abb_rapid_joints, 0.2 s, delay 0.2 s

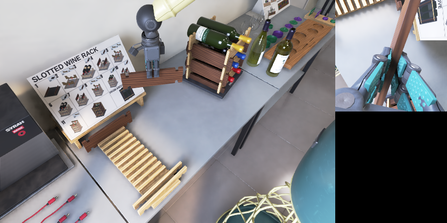R joints 121 11 44 88 -52 -57 -1, 800 22 1111, 1 0 -100, 81 -59 0, 12. Torso joints 796. Base. Camera 276 491 1708, 43 -46 -77, -73 -68 0
MoveAbsJ [120.8,10.7,43.5,88.4,-52.1,-56.8,-0.7], vmax, fine, tool0;
g_MoveTo 11.6;
Set_torso [795.6];
Set_base [0.0,0.0,0.0];

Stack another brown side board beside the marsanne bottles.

MoveAbsJ [127.1,17.7,39.7,93.4,-50.2,-57.8,6.3], vmax, fine, tool0;
g_MoveTo 0.0;
Set_base [0.0,0.1,0.0];
